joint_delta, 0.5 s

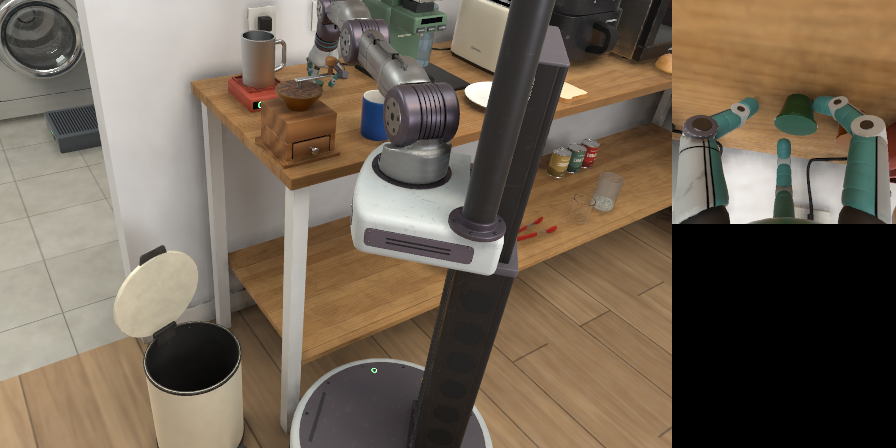R joints 60 79 20 60 -80, 360 -527 922, 18 -31 -93, 94 35 6, 55, tips 0 -33 123, 32 18 122, -29 16 123. Torso joints 656. Camera 27 941 1530, 14 -80 -58, -97 -22 7

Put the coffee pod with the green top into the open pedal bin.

R501503498498499484t500506500i490494500m508496499
